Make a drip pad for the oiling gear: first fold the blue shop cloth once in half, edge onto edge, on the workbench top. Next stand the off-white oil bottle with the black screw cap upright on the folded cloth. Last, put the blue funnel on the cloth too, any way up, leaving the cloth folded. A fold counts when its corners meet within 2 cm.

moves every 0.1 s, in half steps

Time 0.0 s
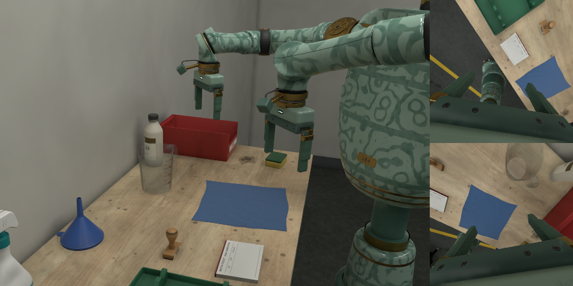C520 R497597572500600500450500586110e544547627 L543593472500600501450500587110e594516424

R502500500500500500495
R503508493500504500500
R502520481500508500482 L502498500
R503540465500514500500
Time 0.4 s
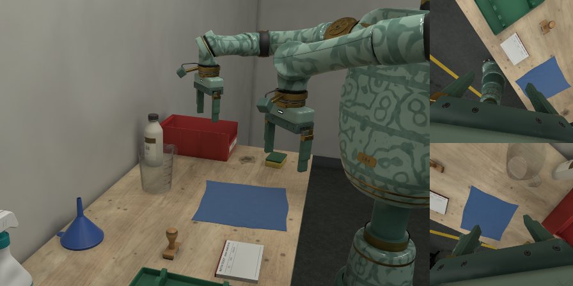C520 R497600569500600500453500588092e543548626 L543593472500600500450500587110e594516424

R505560448500522500487
R507572437502526502500
R506578433502528502486 L500500500
R506580433500530502500
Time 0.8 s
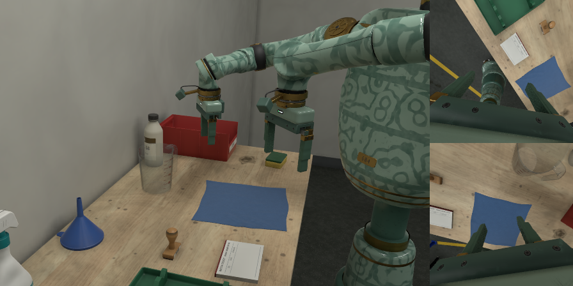C520 R498616556501600501471499596065e538558617 L543593472500600500450500587110e594516424

R506580433500530502487
R508578431500528502500
R508578431500528502486
R508580433500530502500
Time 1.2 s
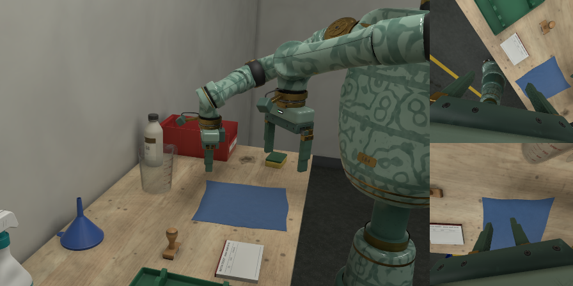C520 R500633541500600502492498600038e535570605 L543593472500600500450500587110e594516424

R506580433500530502490
R505580440500528502500
R505578446500526502500
R504570462500518500500
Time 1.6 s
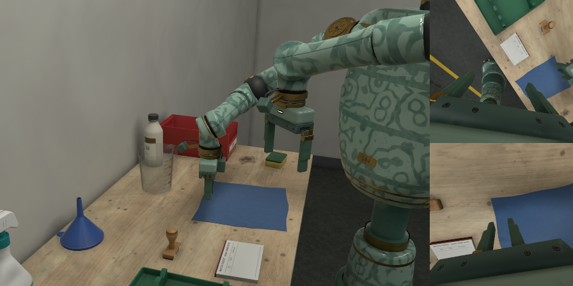C520 R501650529501600503512497599028e536580591 L543593472500600500450500587110e594516424

R502556479
R500534492498502502500
R502514498
hold
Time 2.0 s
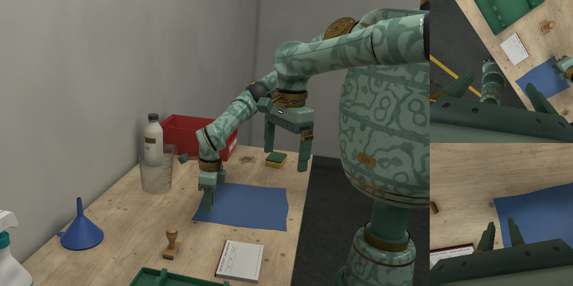C520 R501656527500600503514497599028e537584586 L543593472500600500450500587110e594516424

hold
R500500500
R500514500
R502530500
R502538500500498500500
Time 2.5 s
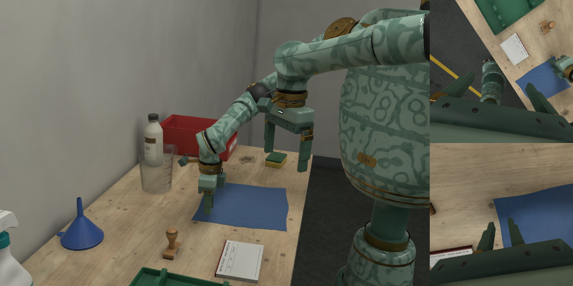C520 R501658527500600503514497599028e538585585 L543593472500600501450500587110e594516424

R502536500
R502532500
R500526502
R500516502
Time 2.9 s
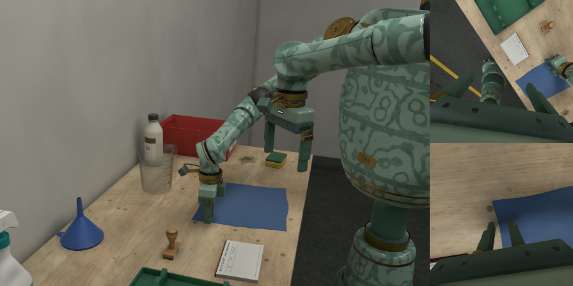C520 R501667527500600503513497599028e540588582 L543593472500600501450500587110e594516424

hold
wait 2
R502504500
R500506500
hold
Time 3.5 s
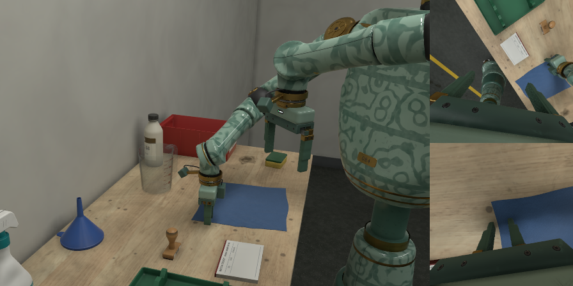C520 R501667527500600503513497599028e540588582 L543593472500600501450500587110e594516424

hold
hold
R502506500500500500472
hold
hold
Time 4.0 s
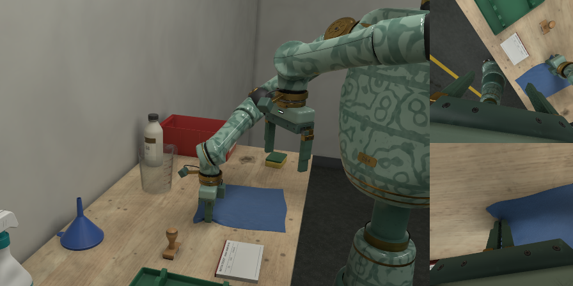C520 R501667527500600503513497599002e540588582 L543593472500600501450500587110e594516424

R500508500
hold
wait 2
R502486508498500500500
R502464518494500501500
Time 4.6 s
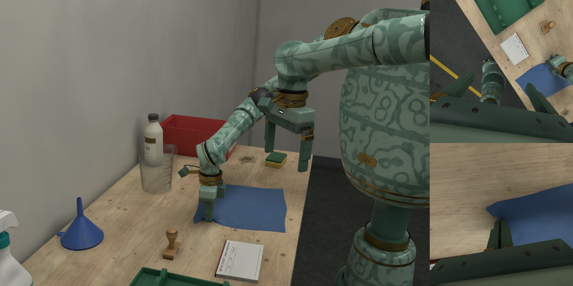C520 R501667527500600503513497599002e540588583 L543593472500600501450500587110e594516424

R502444528492500502500
R506436536492500500500
R506434546490500500500
R506434556488500501500
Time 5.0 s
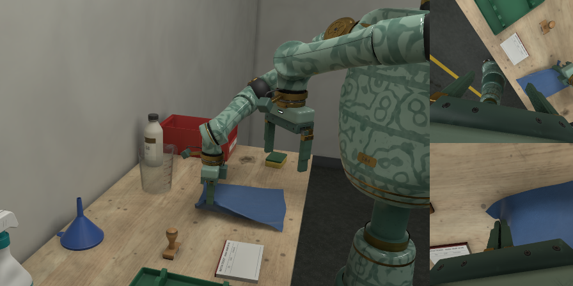C520 R502654535499600496513504599002e539582597 L543593472500600501450500587110e594516424

R506436564484500501500
R507444570484500501500
R506456576482500502500
R507470580482500500500
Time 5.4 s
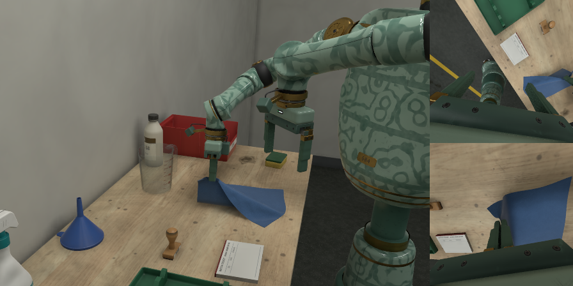C520 R503642549497599485513516598002e544570617 L543593472500600501450500587110e594516424

R508490584480500500500
R508510584480500502500
R507524580480498504500
R506532576480498502500
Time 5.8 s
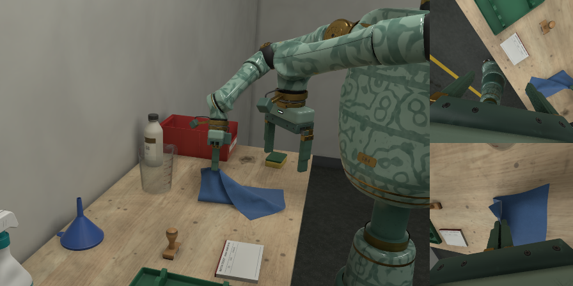C520 R505643567496595470513530595002e551557630 L543593472500600501450500587110e594516424

R507540570482500502500
R506544564486500503500
R503540553490500502500
R503532540492500502500
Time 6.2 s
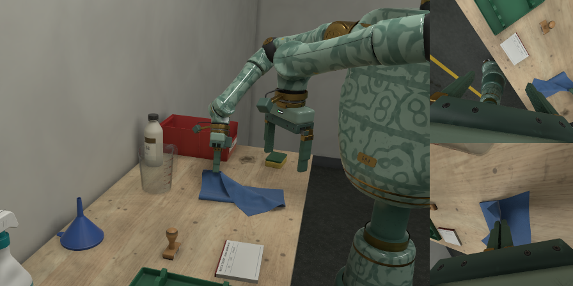C520 R506652580495592460512540591002e554554633 L543593472500600501450500587110e594516424

R502518520
R501506506498500502500
hold
hold
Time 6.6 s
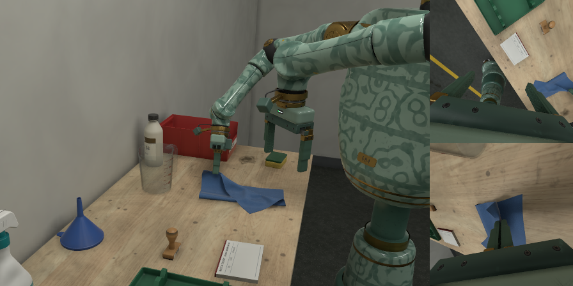C520 R506655583494591458512542590002e555555634 L543593472500600501450500587110e594516424

hold
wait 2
R500510508
R498522517
R496530521
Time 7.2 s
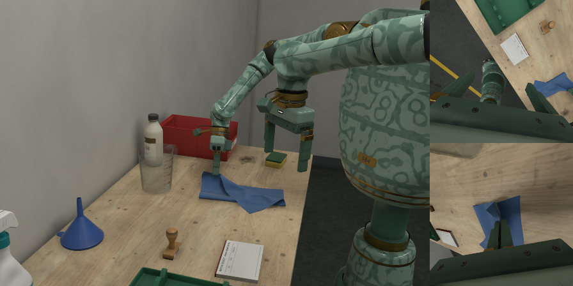C520 R506657585494591458512542590002e555557633 L543593472500600501450500587110e594516424

R495530524
R494526522
R496522517
R498512511
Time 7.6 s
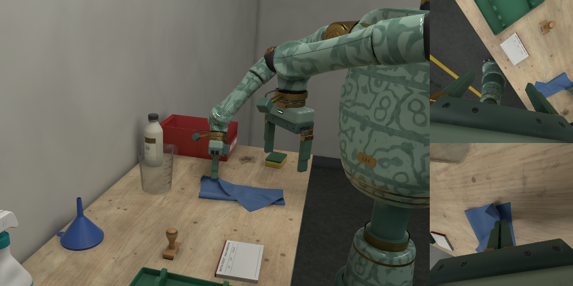C520 R504663589494591458512542590002e556562632 L543593472500600501450500587110e594516424

hold
hold
R500500500
hold
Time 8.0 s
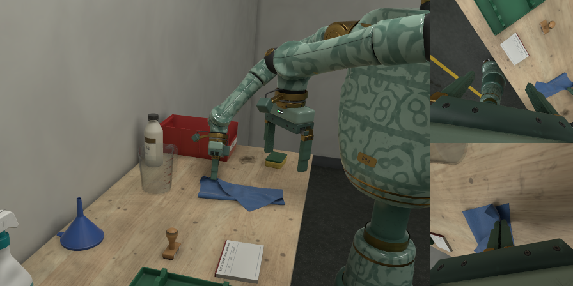C520 R504663590494591458512542590002e556563632 L543593472500600501450500587110e594516424

R500500500500500498528
hold
R502498500
hold
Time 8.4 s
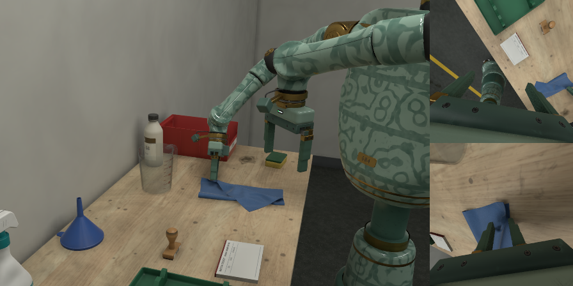C520 R504663590495591458512542590030e556563632 L543593472500600501450500587110e594516424

hold
hold
R500480502
R503458503
R511444496504502501500
